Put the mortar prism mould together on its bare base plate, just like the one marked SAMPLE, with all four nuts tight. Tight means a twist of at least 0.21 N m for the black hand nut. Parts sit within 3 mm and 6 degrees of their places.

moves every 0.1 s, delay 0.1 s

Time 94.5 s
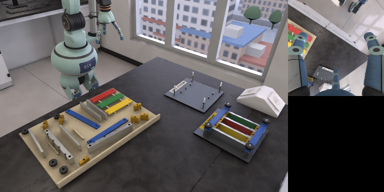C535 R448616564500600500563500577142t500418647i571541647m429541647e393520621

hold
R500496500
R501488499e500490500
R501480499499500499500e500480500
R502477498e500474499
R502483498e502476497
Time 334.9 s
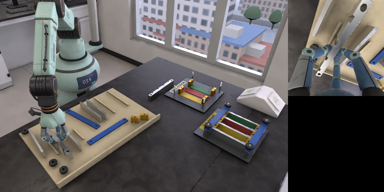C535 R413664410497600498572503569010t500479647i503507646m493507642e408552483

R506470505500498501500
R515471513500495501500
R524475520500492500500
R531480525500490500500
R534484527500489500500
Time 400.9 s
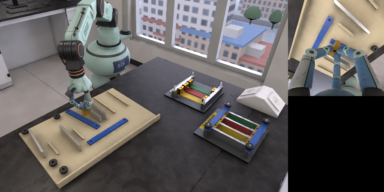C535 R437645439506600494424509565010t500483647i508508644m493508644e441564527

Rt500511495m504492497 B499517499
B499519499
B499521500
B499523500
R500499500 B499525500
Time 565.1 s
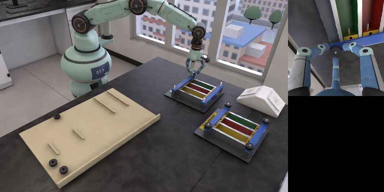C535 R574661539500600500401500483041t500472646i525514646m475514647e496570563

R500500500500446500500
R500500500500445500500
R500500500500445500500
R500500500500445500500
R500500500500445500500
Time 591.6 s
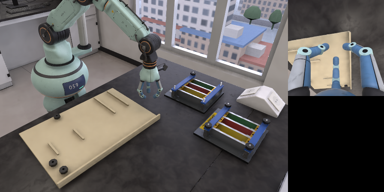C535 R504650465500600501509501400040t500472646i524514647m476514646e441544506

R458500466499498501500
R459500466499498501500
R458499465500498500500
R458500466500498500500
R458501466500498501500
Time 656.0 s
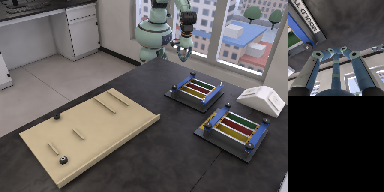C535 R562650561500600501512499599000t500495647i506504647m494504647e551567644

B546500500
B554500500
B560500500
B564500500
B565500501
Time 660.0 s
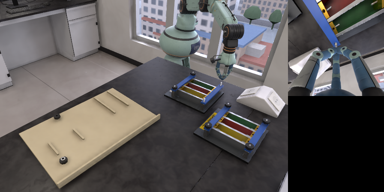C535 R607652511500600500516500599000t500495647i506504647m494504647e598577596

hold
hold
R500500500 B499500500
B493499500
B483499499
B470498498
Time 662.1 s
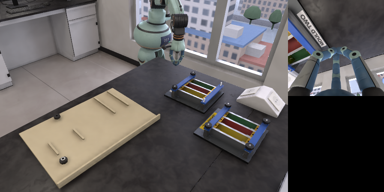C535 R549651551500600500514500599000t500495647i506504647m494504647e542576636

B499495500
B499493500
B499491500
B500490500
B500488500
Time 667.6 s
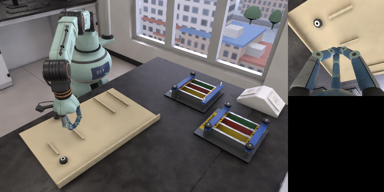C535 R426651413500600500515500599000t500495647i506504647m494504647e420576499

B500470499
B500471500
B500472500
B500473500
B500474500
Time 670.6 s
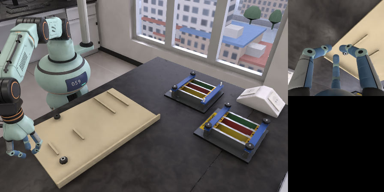C535 R399649382500600501560500580027t500477647i518510646m482511646e392573467

R510498505500541500500
R510499506501541500500
R510499505501542500500
R510499505500542500500
R510499505500541500500
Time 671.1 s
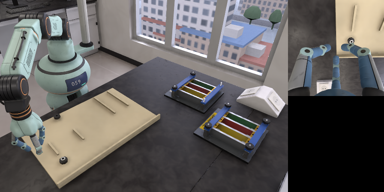C535 R404648385499600501599500514032t500476646i521512647m480512646e395569469

R510500506500541500500
R509501506500542500500
R509501505500541500500
R510502505500541499500
R510503505500541499500
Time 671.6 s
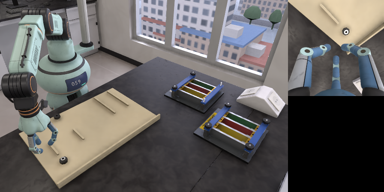C535 R410648388500600501580501440032t500476646i521512647m479512646e397566471

R510504505501542500500
R510506505501542500500
R509508505500541500500
R509510506500541500500
R510513506500541500500
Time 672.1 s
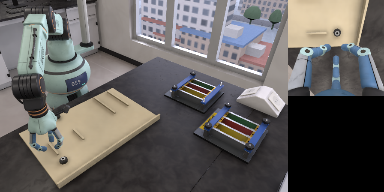C535 R415651391501600501514501401032t500476646i521512647m479512646e400564472

R509517505500538500500
R508520504500535500500
R506520503499524500500
R503518502499513500500
R501511501500506500500
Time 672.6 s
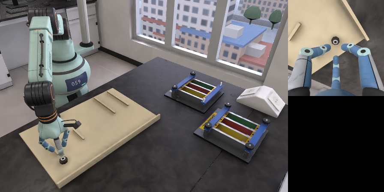C535 R420661393500600500451501413032t500476646i521512647m479512646e403566472

hold
R500500500
hold
R500501500
R500506500
R500511500
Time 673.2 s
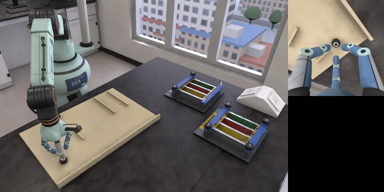C535 R420664394500600500446501416032t500476646i521512647m479512646e403567471

R500515500
R500516500
R500513500
R500509500
R500507500
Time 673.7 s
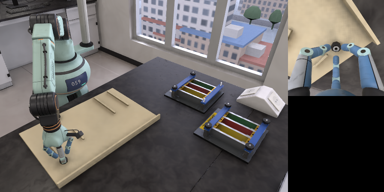C535 R420671394500600501446501416032t500476646i521512647m479512646e403571470

R500505500
hold
hold
Rt500504500i496498500m504497500
hold
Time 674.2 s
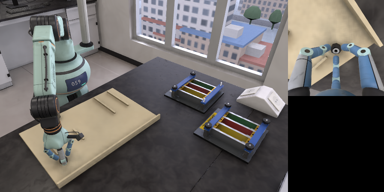C535 R420673394500600500446501416032t500476646i521512647m480512646e403572469

Rt500504500i496498500
Rt500504500i496498500m504498500
Rt500504500i496498500m504498500
Rt500504500i496498500m504498500
Rt500504501i496497500m504498500
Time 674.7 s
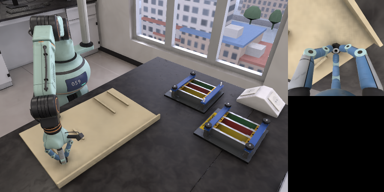C535 R420673394500600500446501416018t500483646i515509647m485508647e403572469

Rt500504501i499500500m501500500
Rt500501499i496498498m504498498
Rt500504497i492495496m508495496
R500501500i493496496m508495496
Rt500505498i494496497
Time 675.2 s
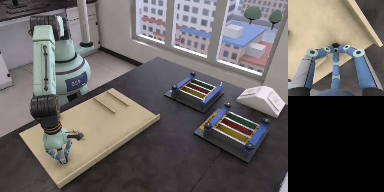C535 R420673394500600500446501416011t500486646i512507646m489507646e403572469

Rt500505498
hold
Rm504497498
Ri495497498m505497498
R500501500t500502499i494497497m506496497
R500499501t500502499i493496496m507496496
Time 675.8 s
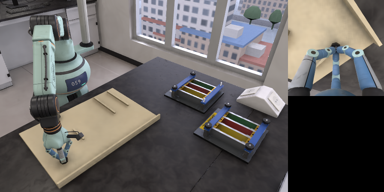C535 R420672393500600500446500416004t500490644i509505645m491505645e403572469

R500497501t500504499i492496496m508496496
R501494500t500505498i491495495m509496495
R500492500t500506497i490495494m510495494
R500491499i489495494
R500490499
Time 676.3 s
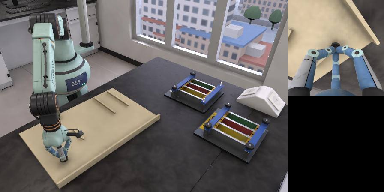C535 R420670394500600500446501416004t500490645i509504645m491504645e403570470

R500491500
hold
R500499500
R500500500
hold
R500498500
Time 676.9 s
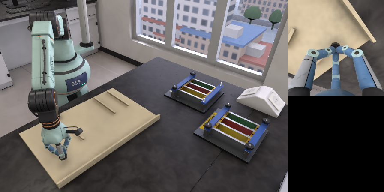C535 R420667394500600500446501416004t500490645i509504645m491504645e403569471

R500491500
R501482502501500499500
R505474511505501496500
R509472523510502493500
R513478533515503490500
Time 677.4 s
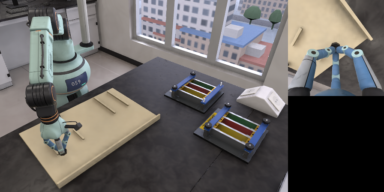C535 R421660396503600503446505416004t500490645i509504645m491504645e402565472

R516486539518504487500
R518493541519504486500
R517498542519503486500
R517500542519504485500
R518501542519504485500
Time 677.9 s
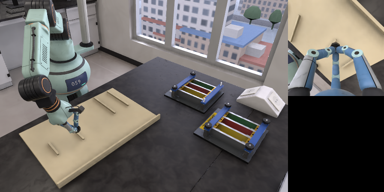C535 R430652417526591532446541427004t500490645i509504645m491504645e400559474

R518501542519503485500
R518502543519503484500
R517502543519504484500
R517502543519504484500
R517503542518504484500
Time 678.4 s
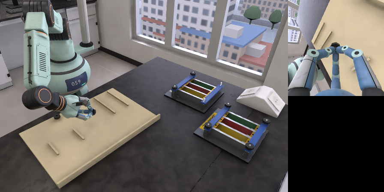C535 R441652441552565556458576450004t500490645i509504645m491504645e398559474

R518506543518504484500
R518511543517503484500
R517517542516503484500
R513528530512503488500
R507536518508502493500
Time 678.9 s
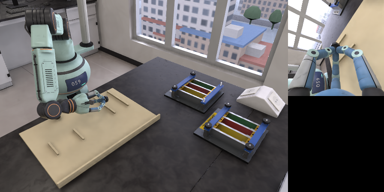C535 R451655464569527567482596480004t500490645i509504645m491504645e401567471

R503533507
R501525502
R500513501
hold
hold
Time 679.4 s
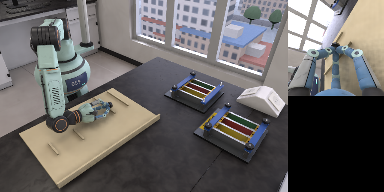C535 R453669469572518567488598487004t500490645i509504645m491504645e403582466

R500500500
R500501500
R500503500
R499505500
R499505500
R500504500
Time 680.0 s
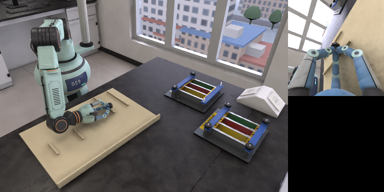C535 R453671469572518567487598487004t500490645i509504645m491504645e403583466

R500503500
R500502500
hold
R500501500
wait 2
Rt500504497i493497495m508497495
Rt500492500i505504499m495504499
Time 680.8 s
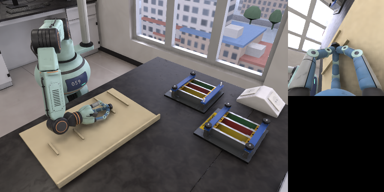C535 R453672469572518567487598487004t500489645i509504645m491504645e402584466

Rt500480502i518511502m482512502
Rt500475503i523514503m477514503
Ri519511502
Rt500491500m487509500
Ri506505500m491508500
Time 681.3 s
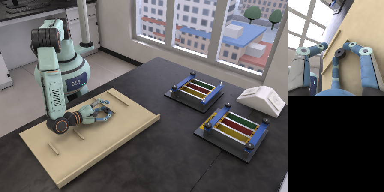C535 R453672469572519567487598487047t500466647i527514647m473513647e403584466

Ri505506500m492509500
Ri505506500m493510500
Ri504506500
Ri504506501m494510501
Ri504507501m495511501
hold
Ri503507501m496512501
Ri503508501
R500503500500500499500m496513501
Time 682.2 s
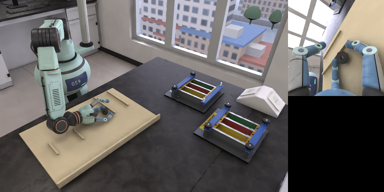C535 R453671469572518567487598487058t500463646i533517647m467516646e403583466

hold
R500501500m497513501
R500498500i502507500
R500494499m497512500
R499492499m498510500
R499491500i499498500m499506500
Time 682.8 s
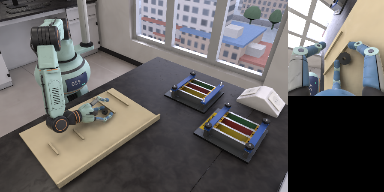C535 R453669469572518567487598487066t500463646i534524647m465526647e402582466

R500491500i498495500m501496500
R500488500i498495500m503491500
R500483500m503490499
R500478499497498502500
R499476499493493507500i499499500
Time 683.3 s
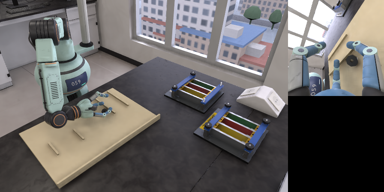C535 R453662469572519567487598486060t500463646i533520647m467520647e402576468

R499477499488488511500
R500484498484484512500
R500490497482483513500
R500492497481483513500
R499493498480483511500
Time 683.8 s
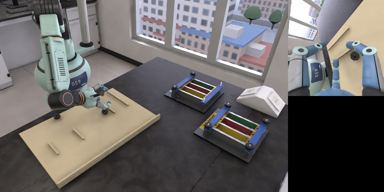C535 R452654468546551573475586456059t500463646i532519647m468519646e407559476

R499495498480483510500
R500497499479483509500
R500498499478483507500
R499499499478483506500
R498499499477483505500
